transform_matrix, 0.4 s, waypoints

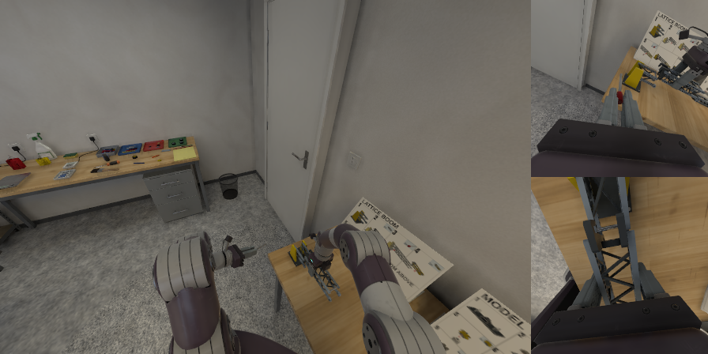R 508 -1 103, 0 0 -100, 75 -66 0, 59. L 456 301 131, 77 -54 -34, -49 -84 21, 13. Base. Camera 24 39 914, 75 34 -57, 41 -91 0
right matrix: 0.662 0.749 0.002 0.508 0.749 -0.662 -0.002 -0.001 0.000 0.003 -1.000 0.103; gripper: 0.059
left matrix: 0.397 -0.493 0.774 0.456 -0.002 -0.844 -0.536 0.301 0.918 0.211 -0.336 0.131; gripper: 0.013
base: 0.000 0.000 0.000

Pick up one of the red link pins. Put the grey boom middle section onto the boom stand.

right matrix: 0.662 0.749 0.003 0.506 0.749 -0.662 -0.002 -0.004 0.000 0.003 -1.000 0.093; gripper: 0.050
left matrix: 0.396 -0.493 0.774 0.456 -0.001 -0.844 -0.537 0.301 0.918 0.212 -0.335 0.131; gripper: 0.000
